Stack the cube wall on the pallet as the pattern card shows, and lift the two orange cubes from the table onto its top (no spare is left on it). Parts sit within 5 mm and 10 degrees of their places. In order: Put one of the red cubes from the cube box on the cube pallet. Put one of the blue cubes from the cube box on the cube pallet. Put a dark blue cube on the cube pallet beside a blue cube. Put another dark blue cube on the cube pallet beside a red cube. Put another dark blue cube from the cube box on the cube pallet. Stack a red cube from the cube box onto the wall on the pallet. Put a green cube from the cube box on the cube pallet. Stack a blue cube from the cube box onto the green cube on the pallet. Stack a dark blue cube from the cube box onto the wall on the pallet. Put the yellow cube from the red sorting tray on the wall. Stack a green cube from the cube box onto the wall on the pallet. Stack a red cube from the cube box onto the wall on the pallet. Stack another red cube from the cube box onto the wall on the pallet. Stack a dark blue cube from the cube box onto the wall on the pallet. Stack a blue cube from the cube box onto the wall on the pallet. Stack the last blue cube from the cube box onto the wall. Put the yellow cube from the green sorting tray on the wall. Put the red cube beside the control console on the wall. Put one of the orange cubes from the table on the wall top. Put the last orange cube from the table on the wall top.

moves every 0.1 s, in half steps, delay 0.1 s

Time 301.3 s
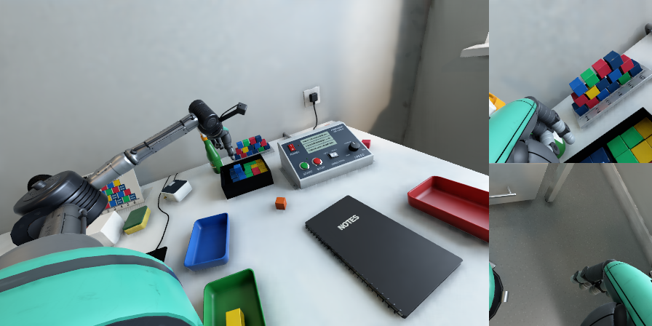C529 R562651165476594477567533566096t515488623i521606624m504606625r487607622l472604602e574525118 L470567391504599510513509401019t515477625i515429626m507457574r490460566l479461560e403530308 E548515

L501524488
L500518492
hold
hold
hold
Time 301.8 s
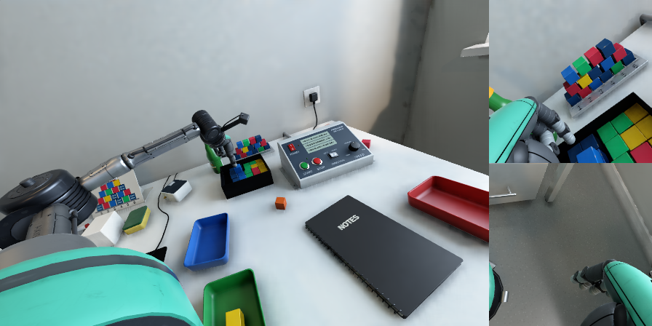C529 R562651165476594477567533566096t515488623i521606624m504606625r487607622l472604602e574525118 L470572389504599509513509401019t515477625i515429626m507457574r490460566l479461560e402529307 E548515

hold
L500500500
L502504500
L502508500
L504514502
L504518502
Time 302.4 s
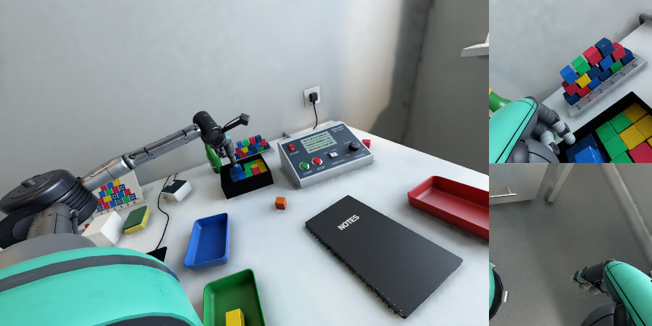C529 R562651165476594477567533566096t515488623i521606624m504606625r487607622l472604602e574525118 L470574389504599509513509401019t515477625i515429626m507457574r490460566l479461560e403529308 E548515

L504522500500502500500
L502524498
L502520498
L502514500
L502508500
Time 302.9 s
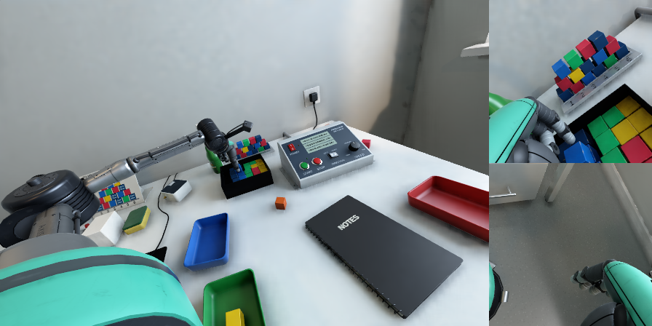C529 R562651165476594477567533566096t515488623i521606624m504606625r487607622l472604602e574525118 L471579389504599509512509401019t515477625i515429626m507457574r490460566l479461560e403530308 E548515

L500504500
hold
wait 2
Lt500493500i500506500
hold
Li500506500
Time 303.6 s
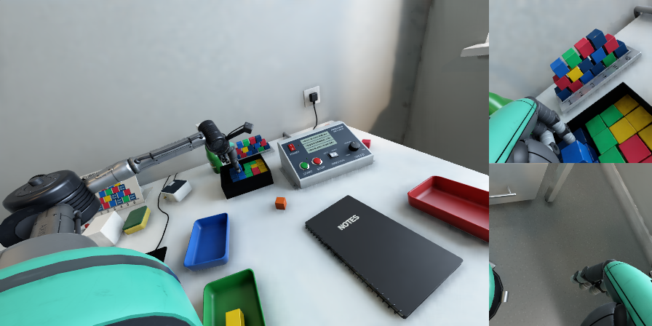C529 R562651165476594477567533566096t515488623i521606624m504606625r487607622l472604602e574525118 L471579389504599509512509401013t515473625i515433626m507457574r490460566l479461560e403530308 E548515

Lt500494500i500507500
Lt500495498i500506498l500500499
Lt500490497i501510497m500500498r500500497l500500498
Lt501486495i502514495m500500497l501500497
Li502513496r500500497
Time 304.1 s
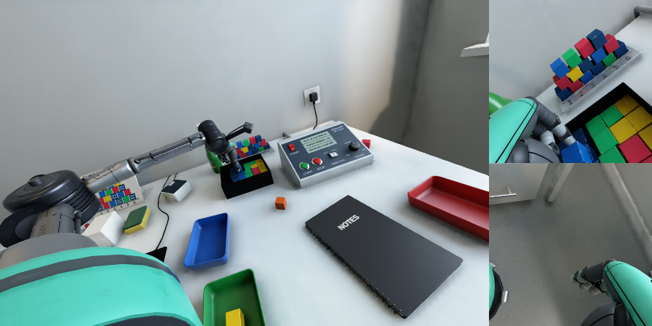C529 R562651165476594477567533566096t515488623i521606624m504606625r487607622l472604602e574525118 L471579389504599509512509401010t515471624i515435625m507457572r490460564l479461558e403530308 E548515

Lt501486496m500500497r500500497l501499497
Li502513496m500500497
L500496500m500500497r500500497l500500498
L498488500m500500497r500499497l500500498
L498478502
L498468504m500500497r500499497l500499498
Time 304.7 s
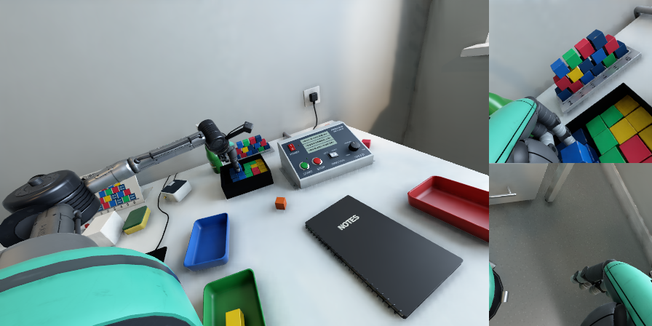C529 R562651165476594477567533566096t515488623i521606624m504606625r487607622l472604602e574525118 L471578389504599509512509401010t515471624i515435625m507456568r490459559l479460554e403529308 E548515

L500462510
L499456520500498500500m500500497r500499498l500499498
L499450532500496500500
L498446544500494500500
L500442550500494500500m500499499r500499499l500499499
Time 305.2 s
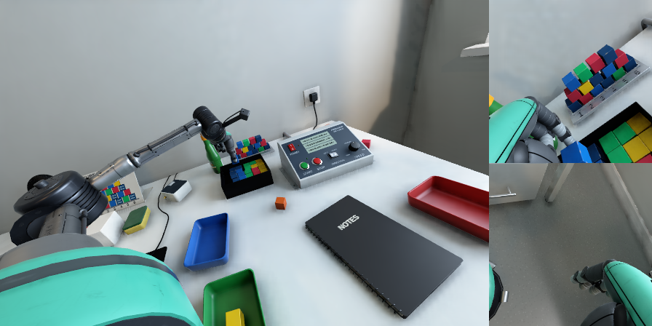C529 R562651165476594477567533566096t515488623i521606624m504606625r487607622l472604602e574525118 L471569393504599509513509401010t515471624i515435625m507456564r490458557l478459552e405533310 E548515

L504442552500494500500
L506442554e568542547
L506446554500496500500
L510460556502496502500
L519482559
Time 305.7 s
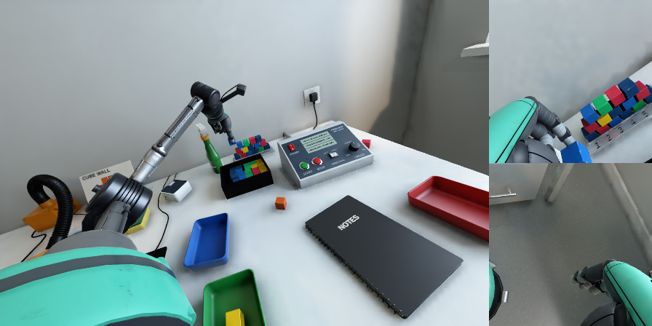C529 R562651165476594477567533566096t515488623i521606624m504606625r487607622l472604602e574525118 L472553407505600508518507402011t515471624i515436625m507455563r490457556l478458551e424545323 E548515

L527502561502498502500
L531514561
L531518559
L530518557
L528518557
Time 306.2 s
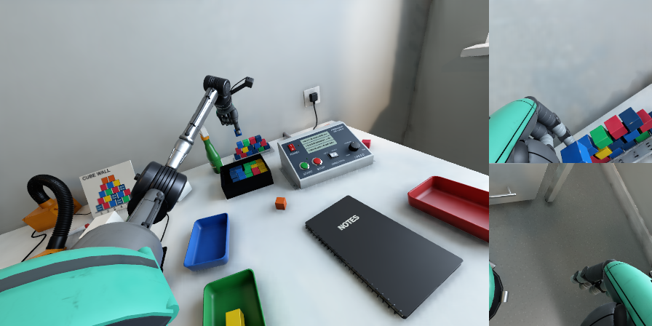C529 R562651165476594477567533566096t515488623i521606624m504606625r487607622l472604602e574525118 L480555421504600508518507402011t515471624i515436625m507455563r490457556l478458551e443545328 E548515

L526518555
L518524545
L511532530
L501536520
L500530510
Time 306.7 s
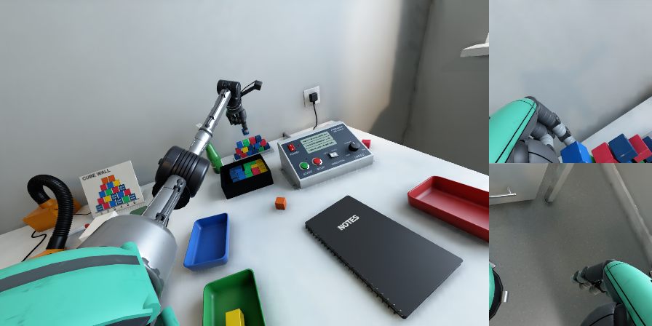C529 R562651165476594477567533566096t515488623i521606624m504606625r487607622l472604602e573525118 L485561432503600508518508402010t515471624i515436625m507455563r490457556l478458551e455541329 E548515

L498522504
L500514500
L500508500
hold
hold
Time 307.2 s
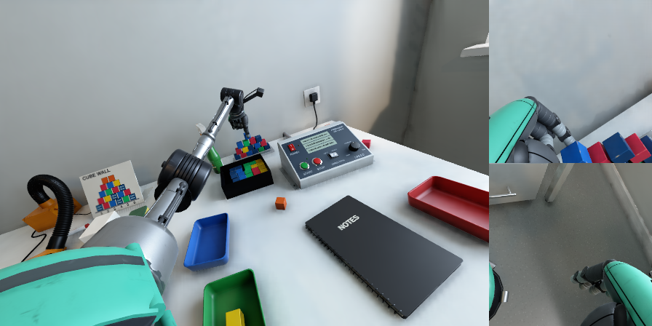C529 R562651165476594477567533566096t515488623i521606624m504606625r487607622l472604602e574525118 L485566433503600509519509402010t515471624i515436625m507455563r490457556l478458551e455543329 E548515

hold
L502502500
L502504502498500498500
L502508502
L500506502
L498506500
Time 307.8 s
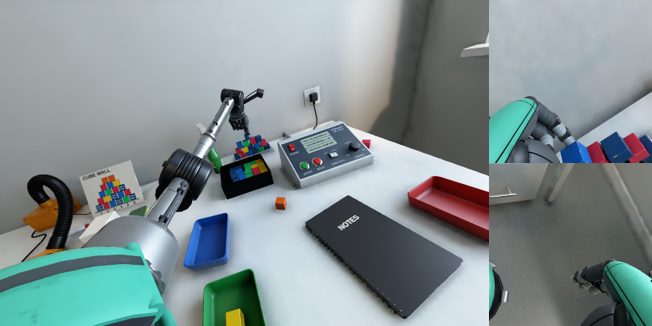C529 R562651165476594477567533566096t515488623i521606624m504606625r487607622l472604602e574525118 L485567433504600508519507402010t515471624i515436625m507455563r490457556l478458551e455543329 E548515

L498504500
L500504500
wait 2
L500502500
L500500500
hold
L502500498
hold
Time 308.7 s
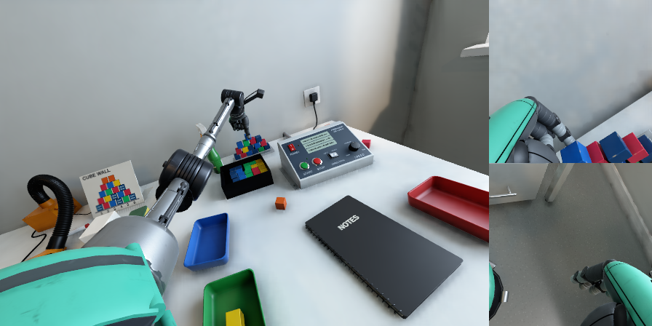C529 R562651165476594477567533566096t515488623i521606624m504606625r487607622l472604602e574525118 L486567433504600508519508402010t515471624i515435625m507455563r490457556l478458551e455543329 E548515

L500502498
L500504498
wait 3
Lt501493499i501507499
Lt500501500i500501500
Li500499500
